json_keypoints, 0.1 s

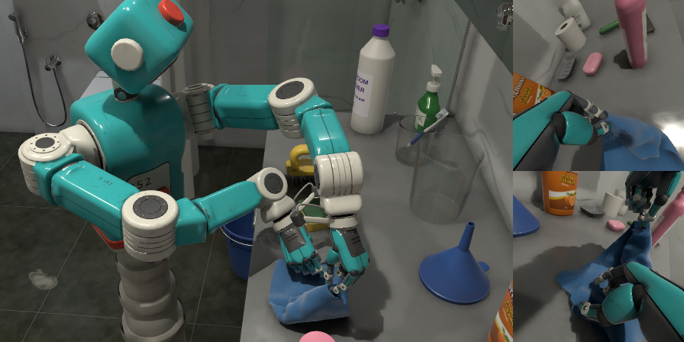R 395 145 23, 27 45 -85, 85 -52 0, 16, tips 10 13 82, 10 49 83, 4 29 49, -6 27 43, -14 26 39. L 480 72 98, -19 -27 -94, -98 0 20, 0, tips 8 -26 81, 11 -36 82, 4 -30 42, -6 -28 37, -14 -28 34. Camera 789 -336 654, -62 53 -58, 65 76 1
{"right": {"points": [362.2, 90.3, 125.0, 379.5, 154.1, 23.2, 410.4, 135.3, 23.1], "thumb": [10.0, 12.9, 81.9], "index": [9.8, 49.1, 83.0], "middle": [4.3, 28.7, 48.7], "ring": [-6.3, 26.5, 43.4], "little": [-14.0, 25.7, 39.0]}, "left": {"points": [502.6, 104.8, 211.0, 469.9, 71.8, 99.8, 489.5, 71.7, 95.9], "thumb": [7.7, -26.0, 81.4], "index": [11.1, -35.8, 81.8], "middle": [4.2, -29.5, 41.8], "ring": [-6.2, -28.0, 37.0], "little": [-14.1, -27.8, 33.9]}}

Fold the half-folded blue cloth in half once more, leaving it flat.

{"right": {"points": [362.9, 96.6, 113.3, 382.6, 159.0, 11.1, 412.9, 139.3, 11.3], "thumb": [9.7, 12.6, 82.0], "index": [9.6, 49.5, 83.2], "middle": [4.2, 28.7, 48.8], "ring": [-6.3, 26.6, 43.0], "little": [-13.9, 25.7, 39.1]}, "left": {"thumb": [11.5, -38.9, 76.3], "index": [12.5, -25.6, 77.4], "middle": [4.1, -29.6, 41.8], "ring": [-6.3, -27.6, 37.3], "little": [-13.9, -27.8, 34.0]}}
